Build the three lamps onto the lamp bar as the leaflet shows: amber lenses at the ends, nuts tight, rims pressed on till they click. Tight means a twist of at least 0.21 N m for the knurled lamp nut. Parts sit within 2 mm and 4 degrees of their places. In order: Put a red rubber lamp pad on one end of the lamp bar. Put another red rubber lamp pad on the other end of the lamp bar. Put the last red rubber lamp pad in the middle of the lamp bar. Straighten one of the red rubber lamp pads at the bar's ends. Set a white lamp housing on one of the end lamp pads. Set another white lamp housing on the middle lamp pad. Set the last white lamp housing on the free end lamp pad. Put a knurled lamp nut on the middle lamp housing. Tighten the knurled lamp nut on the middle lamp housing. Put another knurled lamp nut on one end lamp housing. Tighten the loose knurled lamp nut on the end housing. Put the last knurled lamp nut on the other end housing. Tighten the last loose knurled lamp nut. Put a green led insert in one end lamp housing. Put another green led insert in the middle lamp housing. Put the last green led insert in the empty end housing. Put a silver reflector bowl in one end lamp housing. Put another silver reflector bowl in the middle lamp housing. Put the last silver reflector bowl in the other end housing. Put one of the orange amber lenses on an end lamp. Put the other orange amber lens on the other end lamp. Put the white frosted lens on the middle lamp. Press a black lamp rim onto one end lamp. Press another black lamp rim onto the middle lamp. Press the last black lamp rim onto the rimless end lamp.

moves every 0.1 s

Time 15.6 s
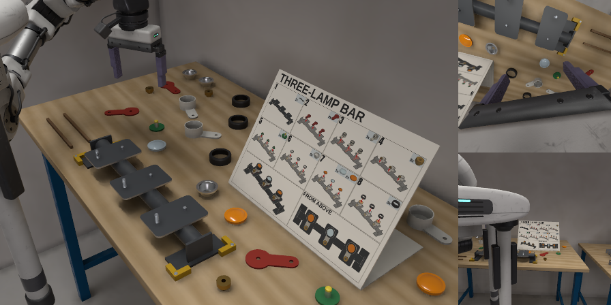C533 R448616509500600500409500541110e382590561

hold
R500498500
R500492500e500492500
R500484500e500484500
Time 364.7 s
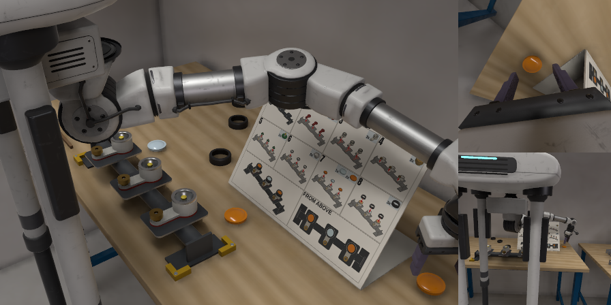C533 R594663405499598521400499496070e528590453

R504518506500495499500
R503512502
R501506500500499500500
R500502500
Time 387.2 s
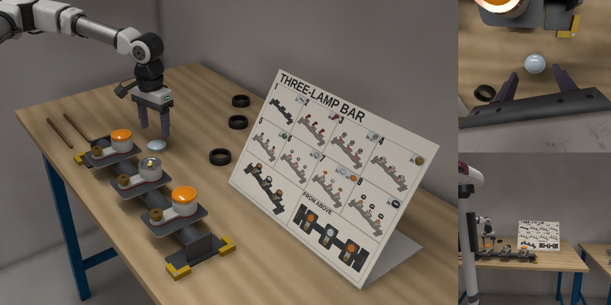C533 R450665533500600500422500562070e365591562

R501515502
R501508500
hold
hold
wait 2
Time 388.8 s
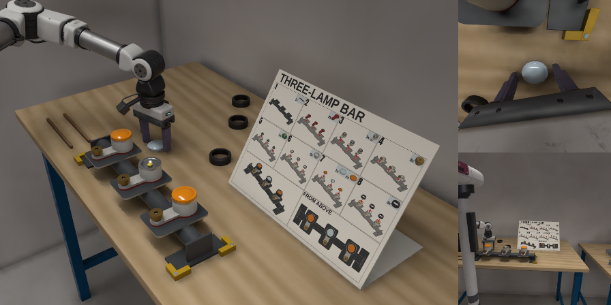C533 R450675533500600500422500562070e367596562

hold
R500500500500500500460
R500500500500500500460
R500500500500500500490
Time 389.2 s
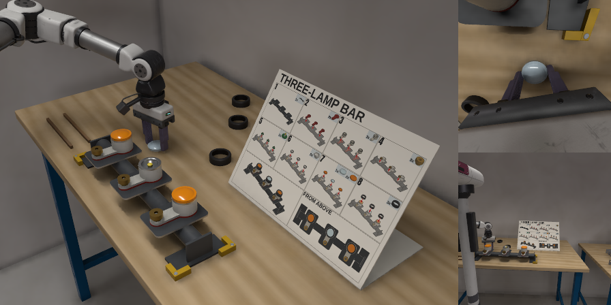C533 R450675532500600500422500562049e367596562

R500500500500500500490
R500500500500500500490
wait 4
R500490500
R500480500
R500477501
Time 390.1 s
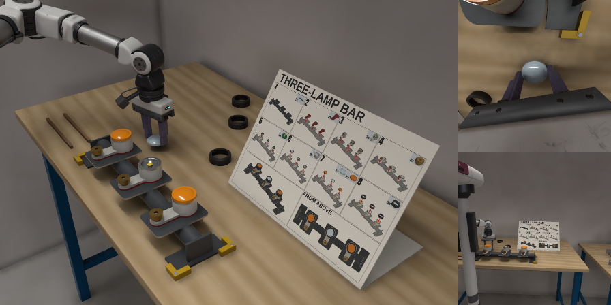C533 R450669533500600500422500562049e366594562

R499480500
R500488500
R500496500
hold
hold
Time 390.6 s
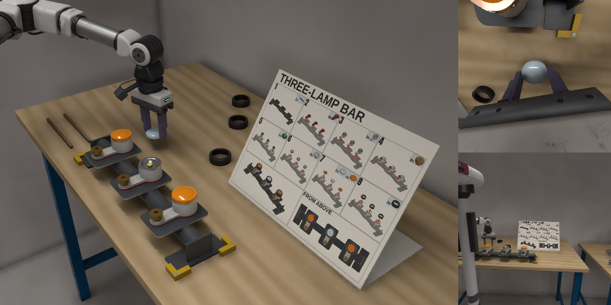C533 R450665533500600500422500562049e365591562

R501495492
R501490483
R502484474
R503480467
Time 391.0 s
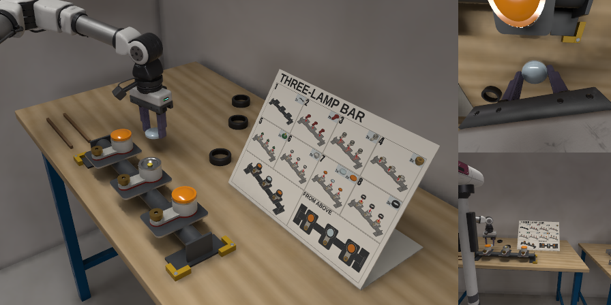C533 R450661526500600500422500562049e368589561

R503477461
R503475458
R504474456
R504475456
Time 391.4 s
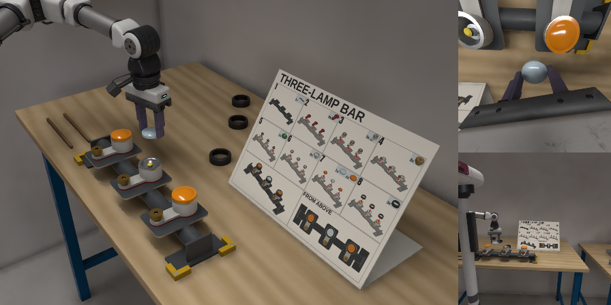C533 R452650508501600500422500562049e377582558

R504478455e530492488
R504482455e531492486
R504490457
R503498461
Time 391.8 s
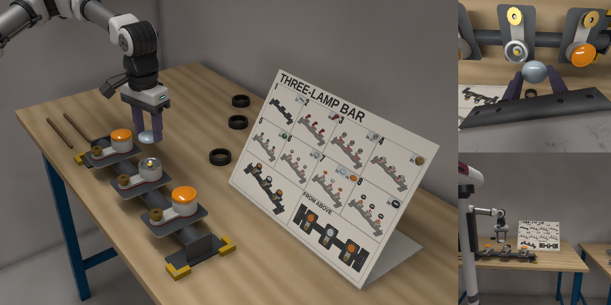C533 R454643489500600501422500562049e390578553

R502508470
R502515480
R501517489
R500514496
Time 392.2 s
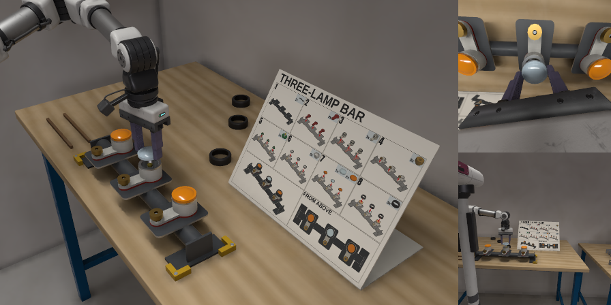C533 R455648479500600500422500562049e398580549

R500508499500500501500
R500502500
R500500500500500500500
hold
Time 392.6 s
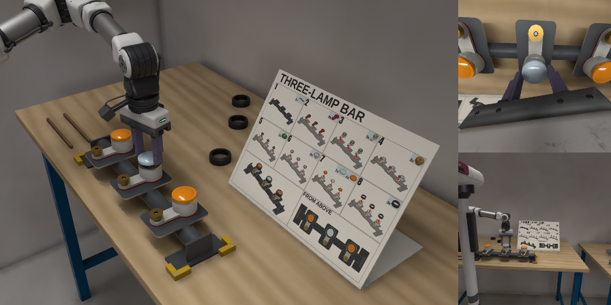C533 R455650479500600500422500562049e399581549

hold
hold
R500501500
R500502500
R500504500
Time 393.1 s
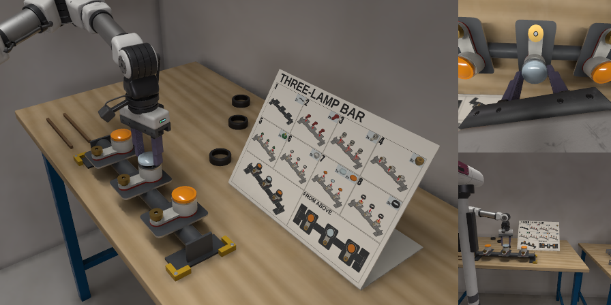C533 R455650479500600500422500562049e399581549

R500506500
R500507500
hold
hold
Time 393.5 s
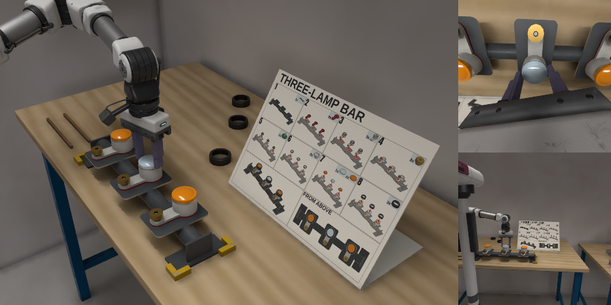C533 R455652479500600500422500562049e399582549

hold
R500501500
R500501500500500500515
hold
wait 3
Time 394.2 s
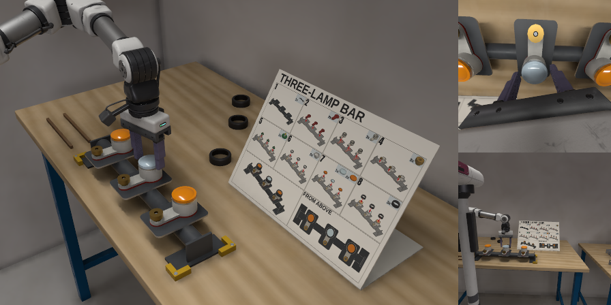C533 R455653479500600500422500562064e399582549

hold
hold
hold
R501491500
R502483501500500500514
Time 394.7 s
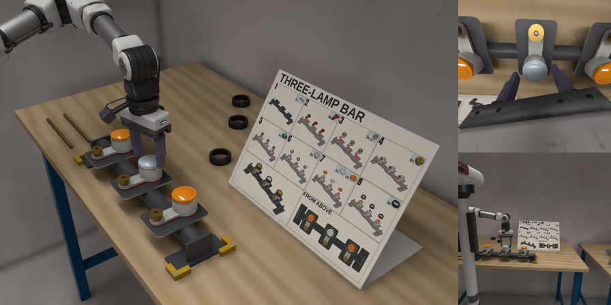C533 R456649479500600500422500562064e399580549

R506480506
R512481512
R520486520
R527492527
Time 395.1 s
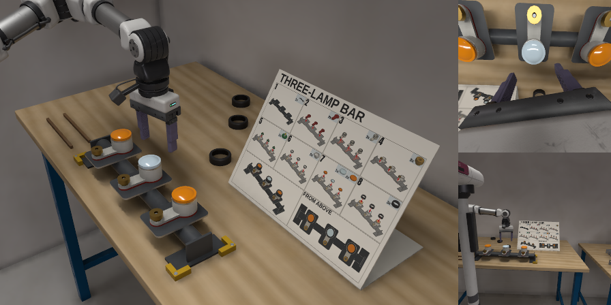C533 R462643485500600500422500562078e398579549

R532501531
R534509533
R534514533
R534518533
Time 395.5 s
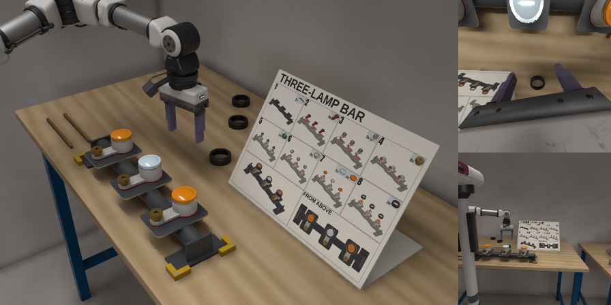C533 R476647500499600500422500562078e400582549

R533521531
R532523530
R529524528
R525525524
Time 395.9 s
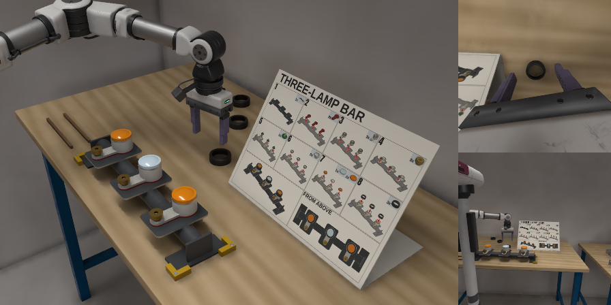C533 R489657513499600500422499562078e405589547

R520524518
R514523513
R508519507
R503514503
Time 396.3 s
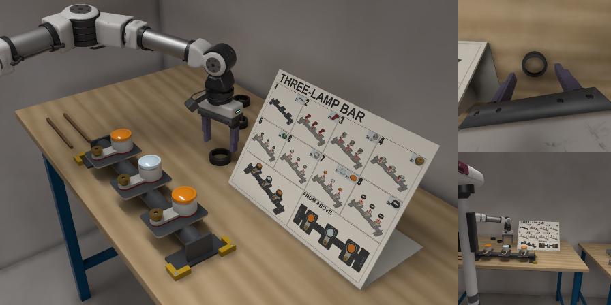C533 R494666518499600500422499562078e409595544

R501507501500500499500
hold
hold
hold
hold
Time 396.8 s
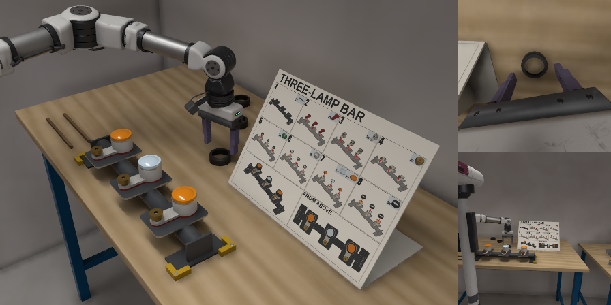C533 R494667518500600500422500562078e408596545

R499506499
R499512499
R499515499
R499516499
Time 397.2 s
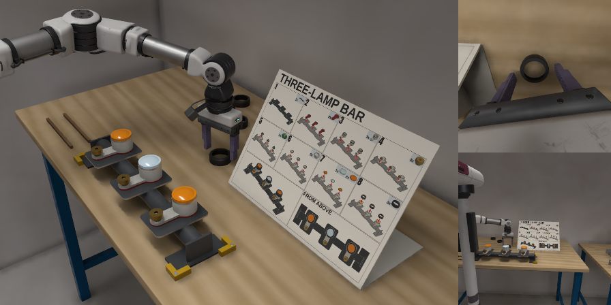C533 R494672517500600500422500562078e409598544

R500513499
R500509500
R500505500
hold
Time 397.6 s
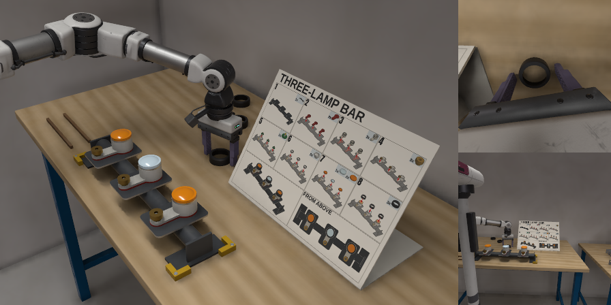C533 R494676517500600500422500562078e409600544

hold
R500500500500500500460
R500500500500500500460
R500500500500500500460
hold
R500500500500500500460
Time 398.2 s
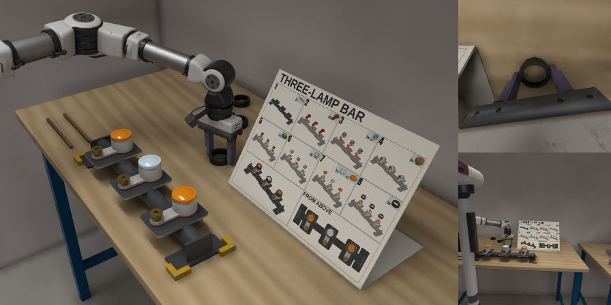C533 R494676517500600500422500562058e409600544

R500500500500500500460
R500500500500500500490
R500500500500500500490
R500500500500500500490
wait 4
R500490500
R500480500
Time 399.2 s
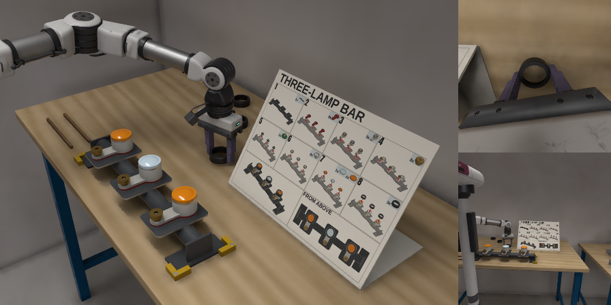C533 R494673517500600500422500562058e409599544

R500476500
R500478500
R500487500
hold
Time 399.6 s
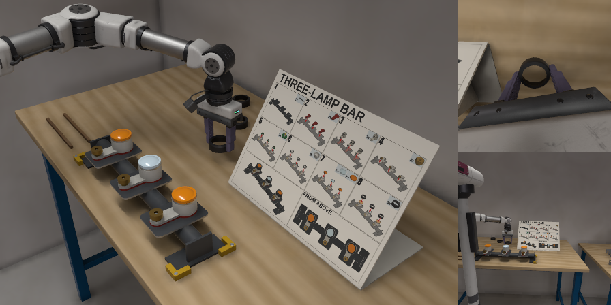C533 R494666517500600500422500562058e408595545

R500500500
hold
R499499500
R492495499
R484491498
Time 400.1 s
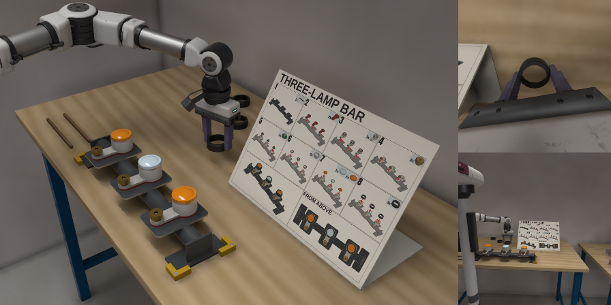C533 R491664517500600500422500562058e407594545

R476486497
R469481496
R463477495
R459475495
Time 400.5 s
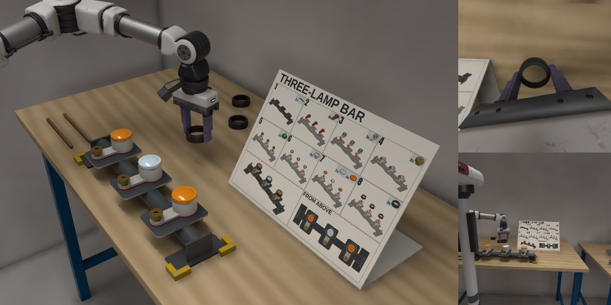C533 R478656515501600500422501562058e397588551

R457474495
R457474495
R457476494
R456477494
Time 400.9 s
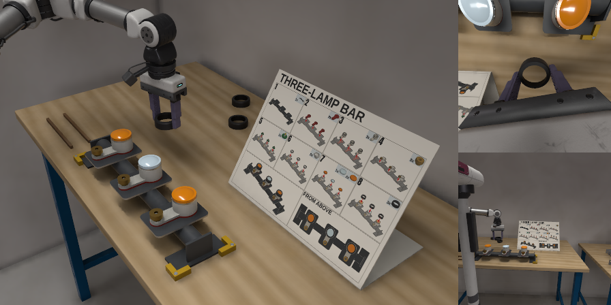C533 R459645512501600500422501562058e382581557

R454481494
R454487495
R457496495
R461503495
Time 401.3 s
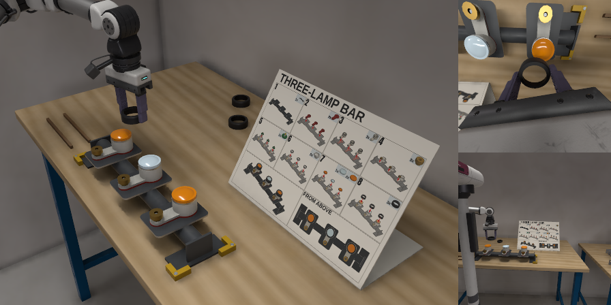C533 R440641510501600500422501562058e366577560

R471511496
R481516497
R491516498
R497513499
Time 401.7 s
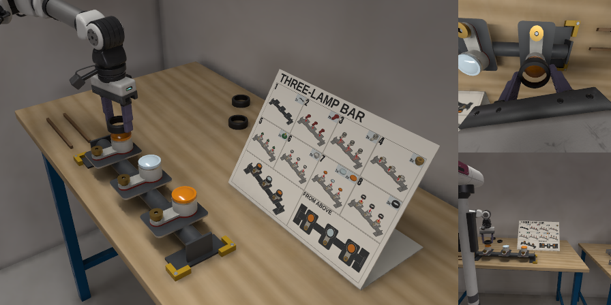C533 R433647509500600500422500562058e359579561

R499508500
hold
hold
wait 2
R501501501
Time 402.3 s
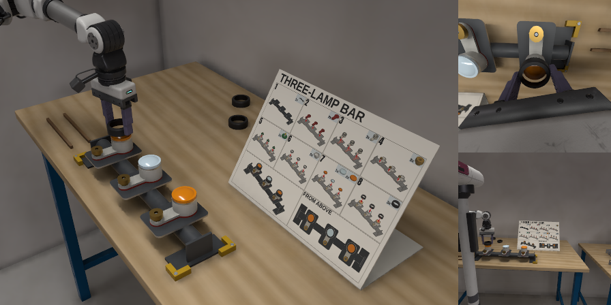C533 R433648509500600500422500562058e359580561

hold
R500502501
R500503501
R500506500
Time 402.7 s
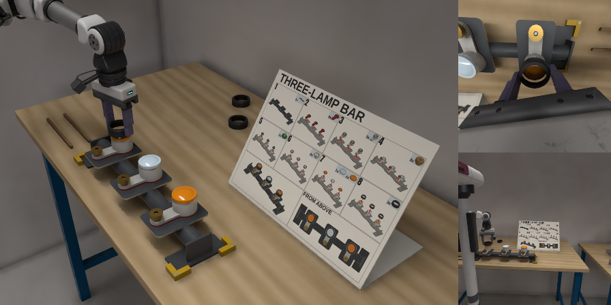C533 R433649509500600500422500562058e359580561

R500508500
R500508500
R500508500
R500508499
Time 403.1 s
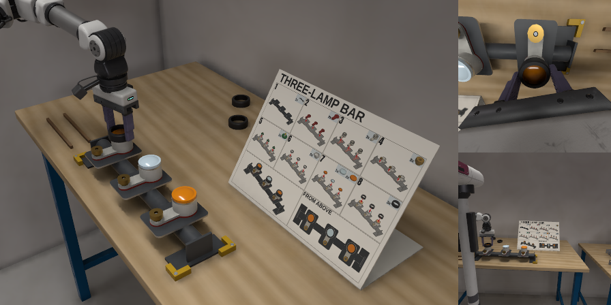C533 R433653509500600500422500562058e359582561

R500508499
R500507500
R500506500
hold
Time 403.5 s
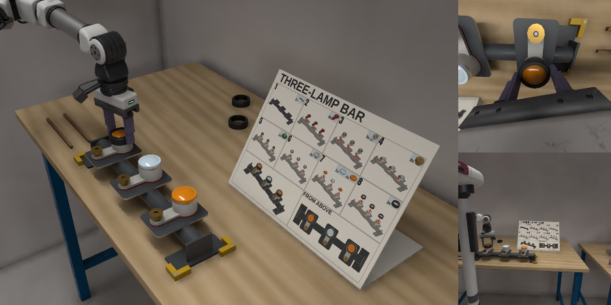C533 R433655509500600500422500562058e360583561

hold
R500502500
R500501500
R500499500
R500498500
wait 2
R500498500500500500515
R500498500500500500514
hold
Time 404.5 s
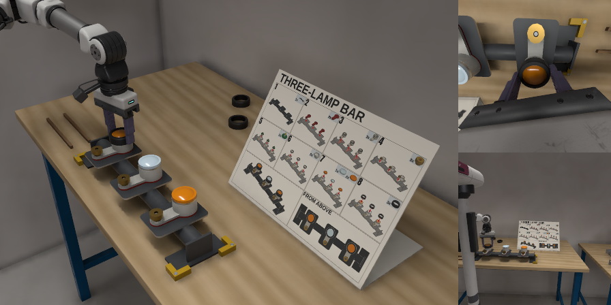C533 R433655509500600500422500562058e360583561

hold
hold
hold
hold
hold
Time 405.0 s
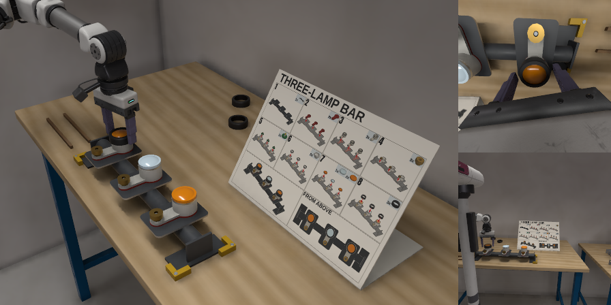C533 R433654509500600500422500562072e360583561

R500490500
R501480501500500500506
R507477505
R514480511
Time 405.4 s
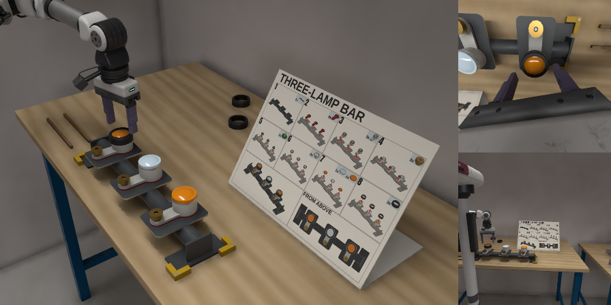C533 R435646511500600500422500562072e359580561

R524488520
R533497526
R537508530
R539517531
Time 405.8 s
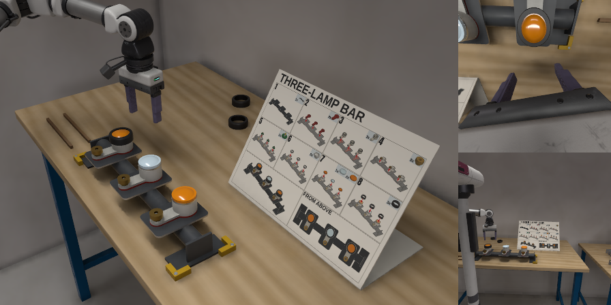C533 R449647523500600500422500562078e366580560

R538523531
R536525529
R532523526
R528520522
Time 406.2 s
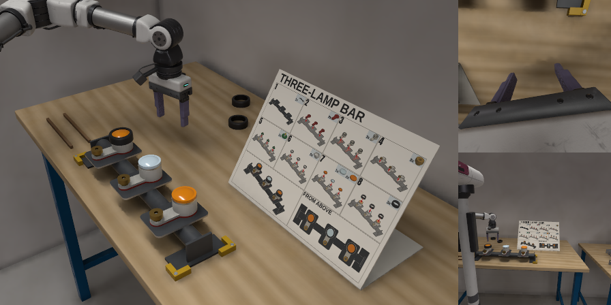C533 R463656535499600500422500562078e376587559

R522516518
R516512513
R508506507
hold
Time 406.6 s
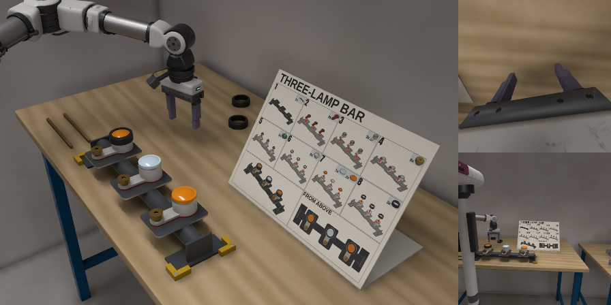C533 R469661539500600500422500562078e381591558

hold
B501500500
B507504500
B518511500
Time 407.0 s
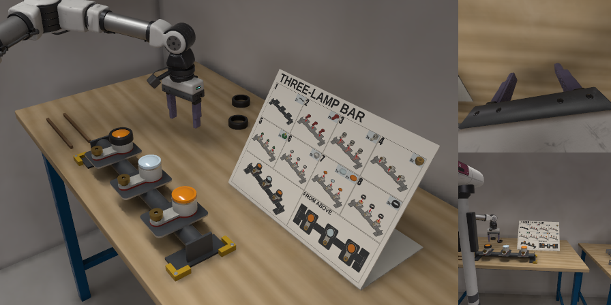C533 R470660541500600500422500562078e382591559

B531518500
B541524501
B548528501
B550530501
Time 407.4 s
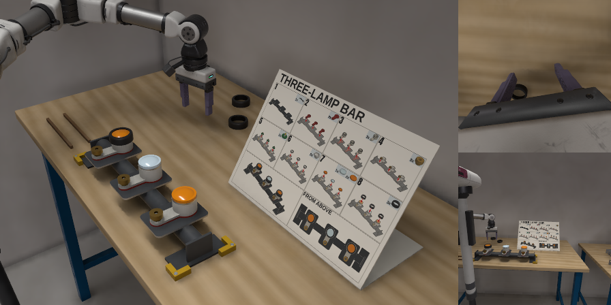C533 R478660561500600500422500562078e389591577

B549529500
B544526500
B536521500
R500499499 B524515501
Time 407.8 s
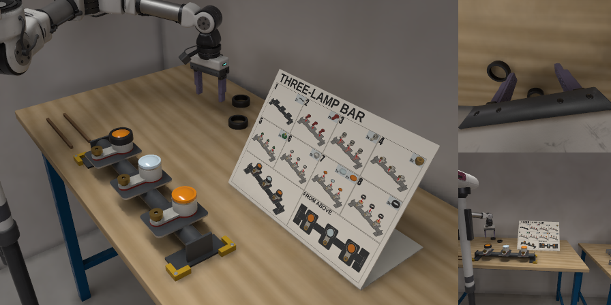C533 R486661581500600500421500562078e397591598

B512507501
hold
hold
hold
